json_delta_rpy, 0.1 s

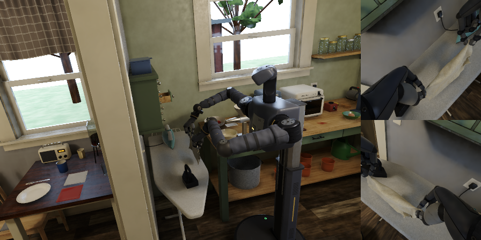R 447 -418 1038, -5 27 -96, 99 17 0, 0, tips 15 39 124, 16 54 125, 7 44 68, -10 41 60, -21 41 54. L 447 -209 1037, -2 -8 -100, -97 26 0, 0, tips 15 -39 123, 16 -54 125, 6 -44 68, -10 -42 60, -22 -40 54. Camera 763 1162 1794, -14 -92 -36, -98 19 -10

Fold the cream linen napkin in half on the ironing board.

{"right": {"position": {"x": -1.6, "y": -0.5, "z": -3.4}}, "left": {"position": {"x": -1.6, "y": 0.5, "z": -2.5}}}
